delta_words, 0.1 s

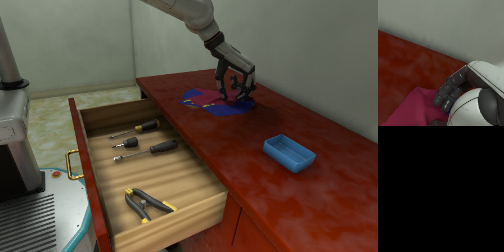R 169 330 753, 2 100 1, 100 -2 0, 27, tips 21 43 176, 33 92 178, 9 92 178, -14 57 94, -30 56 85. Camera 1111, 3 52 85, 100 -5 0

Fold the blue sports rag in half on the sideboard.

R left 18 down 3 away 7 cw 3 open 2t501497501i500500500m500500499l500500500
